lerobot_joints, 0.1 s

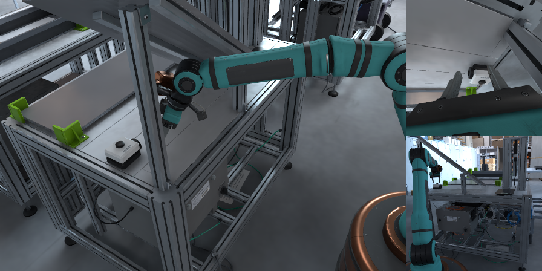R joints -26 22 78 1 52 -3, 882 411 919, 40 22 -89, -48 88 0, 58. Camera 260 1059 1616, 45 -63 -63, -84 -55 -5
{"j1.pos": -26.3, "j2.pos": 21.9, "j3.pos": 78.2, "j4.pos": 1.3, "j5.pos": 52.3, "j6.pos": -3.1, "grip.pos": 53}

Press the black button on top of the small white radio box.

{"j1.pos": -27.9, "j2.pos": 15.4, "j3.pos": 87.4, "j4.pos": 0.7, "j5.pos": 50.4, "j6.pos": -1.8, "grip.pos": 77}
